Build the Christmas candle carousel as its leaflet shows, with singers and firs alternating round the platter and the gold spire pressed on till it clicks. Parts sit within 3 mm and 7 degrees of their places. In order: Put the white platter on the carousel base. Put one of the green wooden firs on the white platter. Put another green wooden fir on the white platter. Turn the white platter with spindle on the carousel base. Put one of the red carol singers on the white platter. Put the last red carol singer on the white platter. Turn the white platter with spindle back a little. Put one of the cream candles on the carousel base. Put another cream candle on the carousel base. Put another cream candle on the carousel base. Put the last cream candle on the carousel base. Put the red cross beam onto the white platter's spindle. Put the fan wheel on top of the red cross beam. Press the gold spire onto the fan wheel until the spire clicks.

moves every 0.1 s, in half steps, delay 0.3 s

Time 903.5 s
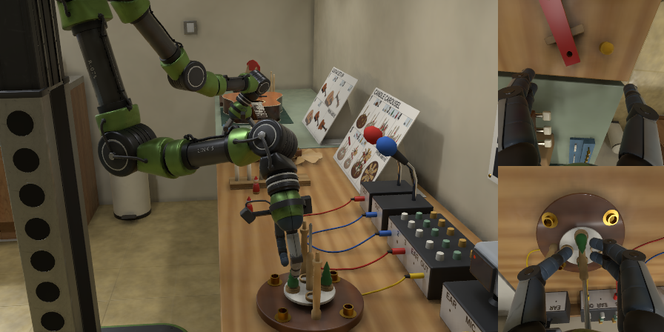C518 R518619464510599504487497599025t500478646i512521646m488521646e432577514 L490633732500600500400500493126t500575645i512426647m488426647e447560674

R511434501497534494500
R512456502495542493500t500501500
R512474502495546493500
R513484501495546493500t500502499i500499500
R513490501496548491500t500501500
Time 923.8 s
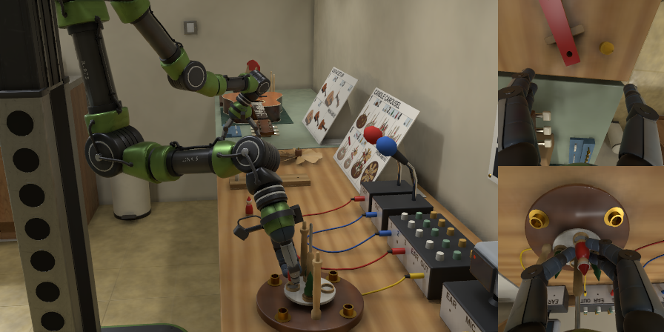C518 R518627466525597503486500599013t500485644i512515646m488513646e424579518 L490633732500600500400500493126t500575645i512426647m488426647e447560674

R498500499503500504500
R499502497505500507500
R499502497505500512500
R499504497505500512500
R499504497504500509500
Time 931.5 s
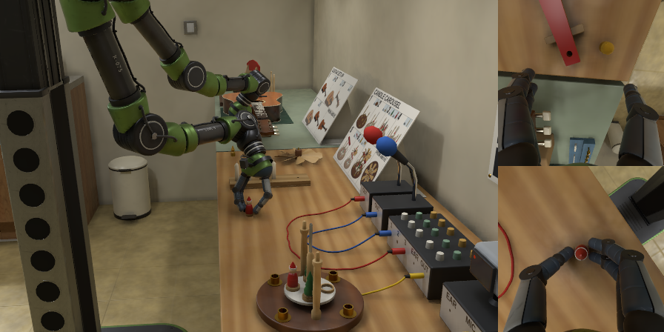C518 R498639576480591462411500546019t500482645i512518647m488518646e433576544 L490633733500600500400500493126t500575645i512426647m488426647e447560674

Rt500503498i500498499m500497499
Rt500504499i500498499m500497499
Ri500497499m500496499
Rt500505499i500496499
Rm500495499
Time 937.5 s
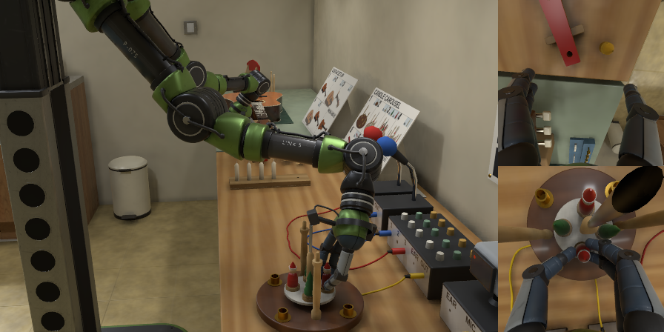C518 R535630463468594505495493600013t500485645i512514646m488516647e472556504 L490633732500600500400500493126t500575645i512426647m488426647e447560674

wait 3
Rt500503499i500497499m500496499
Rt500500501i500500501m500499500
Rt500498500i500502500m500502500
Rt500497500i500503500m500503500
Rt500496499i500504499m500504499
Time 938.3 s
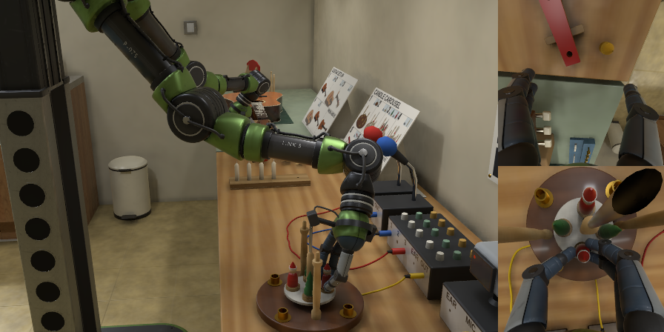C518 R535630463468595505495493600013t500485645i512514646m488516647e472556504 L490633732500600500400500493126t500575645i512426647m488426647e447560674

Rm500503500
Ri500503500
hold
R498490499t500499500 L499496497499504497500t500495500i500505500m500505500
R498474499 L500494496497512496500
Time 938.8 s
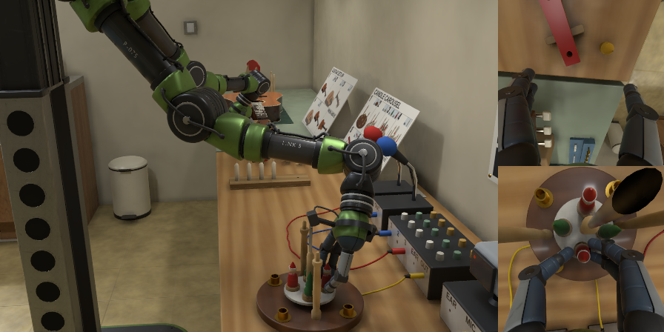C518 R535630463468594505495493600022t500480645i512519646m488520646e472556504 L490633732500600500400500493126t500575645i512426647m488426647e447560674

R498452499 L504490493495520493500t500488500i500512500m500512500
R498428499 L505486491494526490500t500489500i500511500m500511500
R498406499 L506484490492528489500t500489500i500511500m500511500
R496392500 L506482490494530490500t500489500i500511500m500511500
R496388500 L507478492495532488500t500489500i500511500m500511500
R496396500 L508478491495534488500t500489500i500511500m500511500
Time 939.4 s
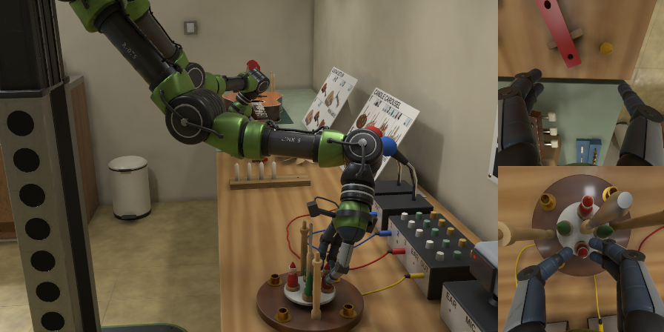C518 R535624463468595505495493600024t500479645i512520646m488520647e470558505 L491631732503600497400503503109t500564646i512438647m488438647e445562673

R497412501 L508474491497534489500t500489500i500511500m500511500
R498434499 L508472491497534489500t500489500i500511500m500511500
R498458499 L506468490497536489500t500489500i500512500m500512500
L506464490499540490500t500489500i500512500m500512500
L507460488499544490500t500488500i500512500m500512500
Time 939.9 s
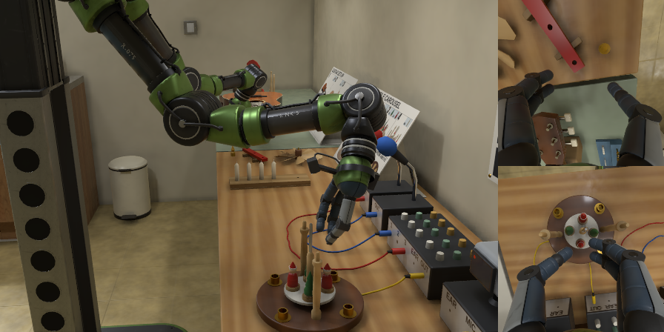C518 R535603463468595505495493600024t500479645i512520646m488520647e470558505 L493627730510599492404512525078t500548646i512453647m488453647e442565670

R498496499 L507456488500546491500t500495499i500503499m500503499
L505452487500548491500t500484496i500512497m500512497
L505450487502548492500t500496499i500503499m500503499
L501452487504550493500t500486496i500511498m500511498
L501450487506550494500t500505502i500498502m500498502
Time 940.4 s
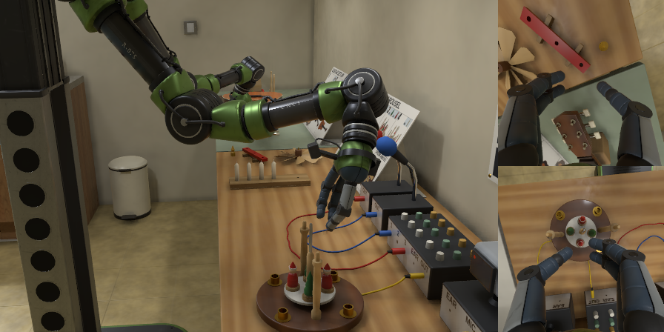C518 R535597463468595505495493600024t500479645i512520646m488520647e471557504 L495620727514598487416519551046t500532646i512469647m488469647e439568666

L498450487506550497500t500505502
L498450487508548498500
L495450488508548498500i500498500m500498500
L493452487510548499500
L492452486511548501500
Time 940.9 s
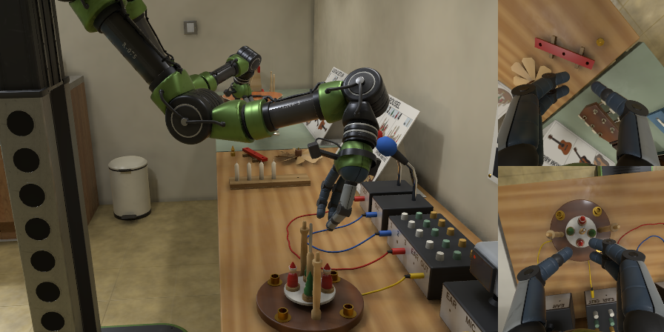C518 R535597463468594505495493600024t500479645i512520646m488520647e471557504 L495610725513598485440520577035t500526645i512474646m488474646e436570662

L492452486512548502500
L490454485512548502500
L489456487514548503500
L486456488515546506500
L486458488515544506500
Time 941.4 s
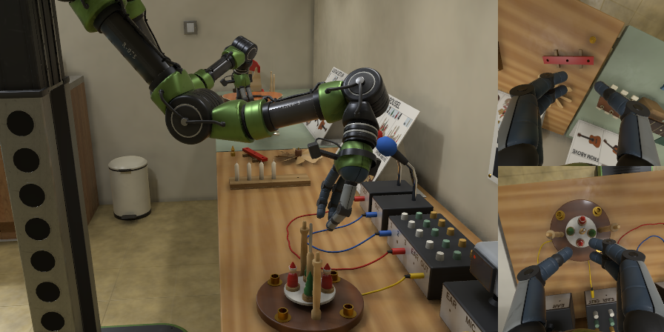C518 R535597463468594505495493600024t500479645i512520646m488520647e471557504 L494600722508599488470514594040t500529646i512472647m488472647e434572659

L486464488514538508500
L490472490510532506500
L491482492507522504500
hold
L496494500502504501500
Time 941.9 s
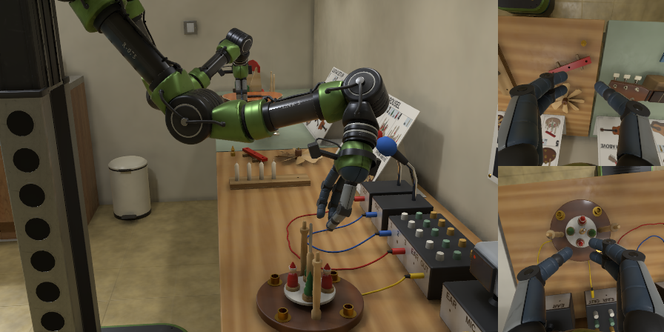C518 R535597463468594505495493600024t500479645i512520646m488520647e471557504 L492592720502600497502503600040t500529646i512472647m488472647e431574655

hold
hold
L498500499
hold
hold
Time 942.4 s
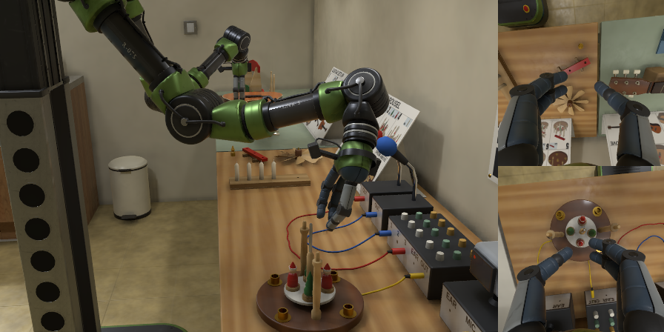C518 R535597463468594505495493600024t500479645i512520646m488520647e471557504 L491589719500600500511500599040t500529646i512472647m488472647e430575654

hold
L497498498
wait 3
B500501500
B500507500
B500519500
R497496505 L497502505 B500533500
B501545500
B501554500
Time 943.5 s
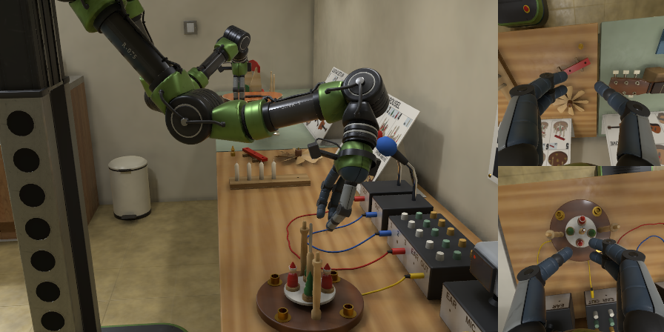C518 R535598464468594505495493600024t500479645i512520646m488520647e471557506 L491589719500600500511500599040t500529646i512472647m488472647e430575655

B500559500
B500559500
B501555500
B501548500
B500539500
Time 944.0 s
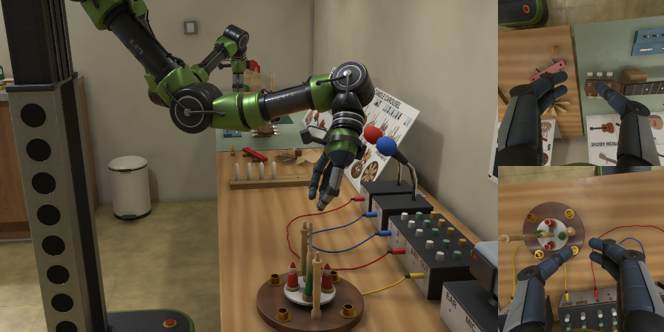C518 R534597490468594505495493600024t500479645i512520646m488520647e469557531 L490590745500600500511500599040t500529646i512472647m488472647e428575680

B500527500
B500513500
hold
hold
hold
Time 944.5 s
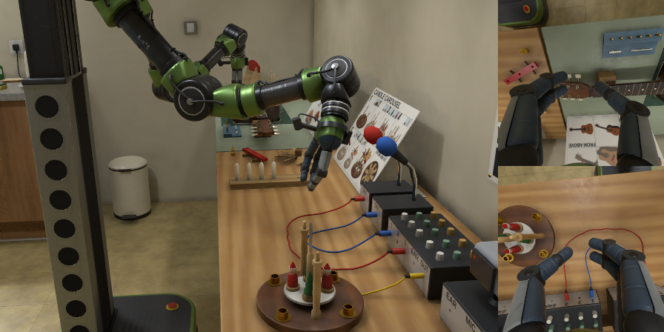C518 R532597514468595505495494600024t500479645i512520646m488520647e468557554 L488590770500600499511501599040t500529646i512472647m488472647e427575704

hold
hold
hold
hold
hold
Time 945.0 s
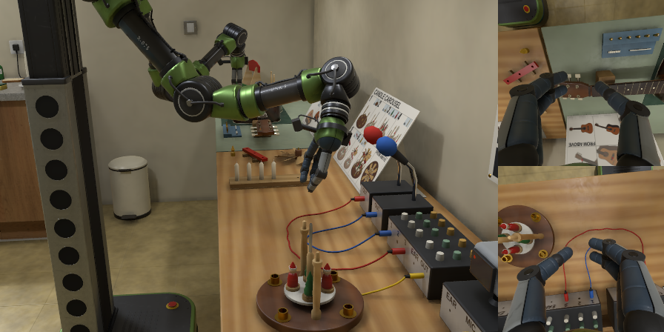C518 R532598513468594505495493600024t500479645i512520646m488520647e468557555 L488589769500600500511500599040t500529646i512472647m488472647e427575704

hold
R498502499 L498500499
R497512501e503510499 L497512501e502512501
R497528501e503528499 L497530501e502530501
R497546501e503544499 L497548501e500546500
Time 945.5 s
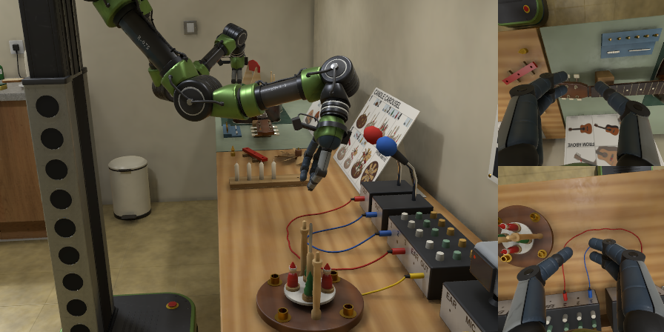C518 R532597514468595505495493600024t500479645i512520646m488520647e468557555 L488589770500600500511500599040t500529646i512472647m488472647e427575704

R498556499e503552499 L498556499e500554500
R498556499e503554499 L498556499e502554501
R498544499e503548499 L498544499e503550502
L498526499
hold
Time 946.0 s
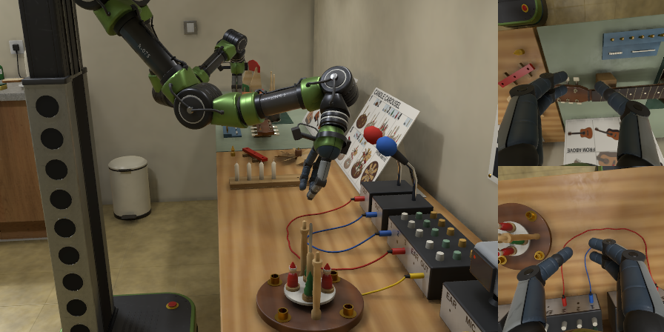C518 R532604514468594505495493600024t500479645i512520646m488520647e468563555 L488596770500600500511500599040t500529646i512472647m488472647e427581704

R497502501
hold
hold
R498482499
R498464492499502497500
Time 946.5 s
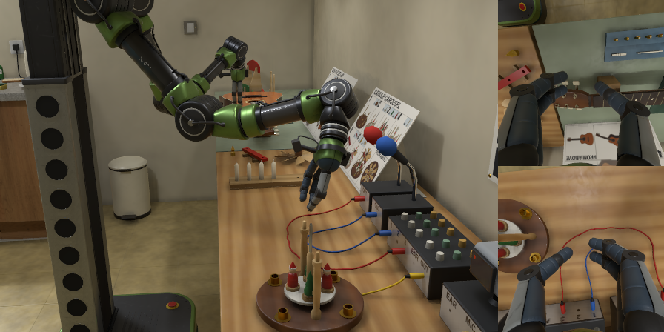C518 R532610514468595505495493600024t500479645i512520646m488520647e468570555 L488602769500600500511500599040t500529646i512472647m488472647e427587704

R494450469498506495500
R489450441497510489500t500499500m500499500
R485458412495514484500t500503499i500498499m500497499
R483466387494516478500t500501501i500500501m500499500
R481472375492518477500t500502500i500499500m500498500
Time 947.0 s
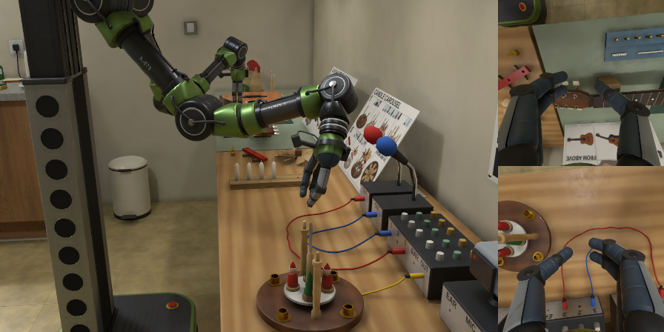C518 R532606512469595505496494600024t500479645i512520646m488520647e468569554 L488602769500600500511500599040t500529646i512472647m488472647e427587704

R479474369493520475500t500500501i500500501m500501501
R478474371493522475500
R479476374493520475500m500501500
R481478386492518477500
R483482403493516480500i500499500
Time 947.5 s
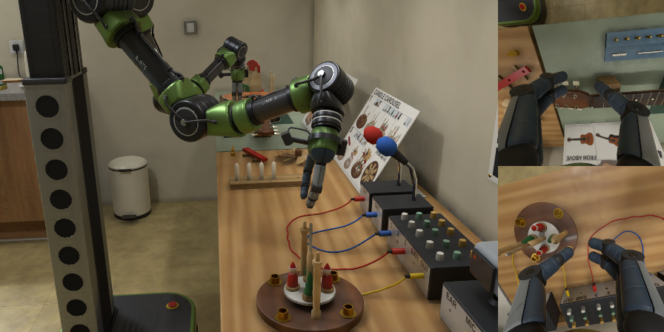C518 R529599491483598504507497600021t500480645i512519646m488518647e467567544 L488602769500600500511500599040t500529646i512472647m488472647e427587704

R487490429494512485500
R491498451496508491500m500499500
R494502474
hold
hold
